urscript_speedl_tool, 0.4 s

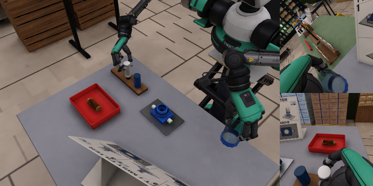R -97 713 821, 37 76 -53, -82 0 -57, 24, tips 15 25 124, 25 62 125, 9 65 125, -10 43 56, -22 42 51. L 264 597 380, 1 100 0, -43 0 90, 47, tips 15 -13 124, 24 -75 125, 7 -74 125, -10 -43 56, -22 -42 50. Base. Camera 809, -3 74 67, 100 5 0

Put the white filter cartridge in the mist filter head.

speedl(in_tool([0.072, -0.001, -0.079, 0.00, 0.00, 0.00]), a=5) # right
rq_move(230) # right
set_thumb([0.000, 0.000, 0.000]) # right
set_index([0.003, 0.003, 0.002]) # right
set_middle([0.000, 0.000, 0.000]) # right
set_ring([0.000, 0.000, 0.000]) # right
set_little([0.000, 0.000, 0.000]) # right
speedl(in_tool([0.000, 0.000, 0.000, 0.00, 0.00, 0.00]), a=5) # left
rq_move(169) # left
set_thumb([0.000, 0.000, 0.000]) # left
set_index([0.000, 0.000, 0.000]) # left
set_middle([0.000, 0.000, 0.000]) # left
set_ring([0.000, 0.000, 0.000]) # left
set_little([0.000, 0.000, 0.000]) # left
set_base([0.000, 0.000, 0.000])
